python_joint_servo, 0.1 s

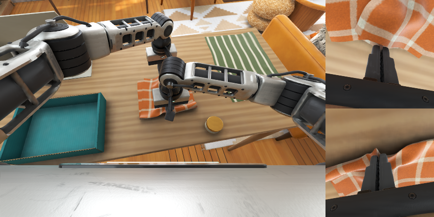R joints 51 20 -81 103 -127 93 70, 344 -24 39, 0 0 -100, -17 99 0, 2. L joints 71 -1 -93 44 78 -75 -120, 532 6 37, 0 0 -100, -22 98 0, 2. Torso joints 450. Base. Head 0 63. Camera 103 0 523, 45 0 -89, 0 -100 0
right.servo_j([0.890, 0.346, -1.415, 1.799, -2.214, 1.617, 1.216])
right.gripper.move(0.002)
left.servo_j([1.240, -0.022, -1.628, 0.769, 1.368, -1.303, -2.092])
left.gripper.move(0.002)
torso.move(0.450)
base.move(0.000, 0.000, 0.000)
head.move(0.000, 1.100)

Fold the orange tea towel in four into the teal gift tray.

right.servo_j([0.916, 0.347, -1.393, 1.838, -2.178, 1.663, 1.236])
right.gripper.move(0.004)
left.servo_j([1.273, 0.013, -1.613, 0.844, 1.373, -1.343, -2.077])
left.gripper.move(0.000)
head.move(0.002, 1.099)
